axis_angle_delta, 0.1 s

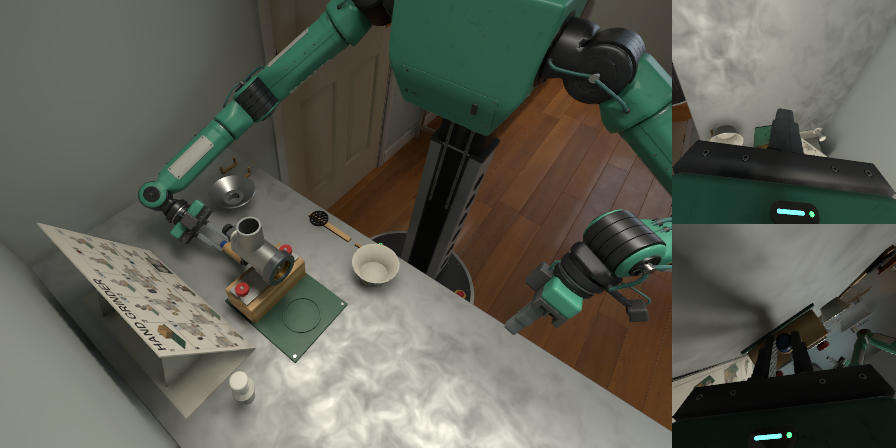R 604 -319 41, -21 87 -44, -91 0 42, 19. L 479 352 265, 40 -22 -89, 91 3 40, 0. Base. Camera 889 286 864, -50 -39 -77, -63 77 2

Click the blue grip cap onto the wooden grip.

right position: 0.0 0.5 -0.4; rotation: -0.98 0.19 -0.06 0.4; gripper: 0.0
left position: 0.1 0.1 0.0; rotation: -0.87 0.49 0.02 0.1
base: 0.0 0.0 0.0
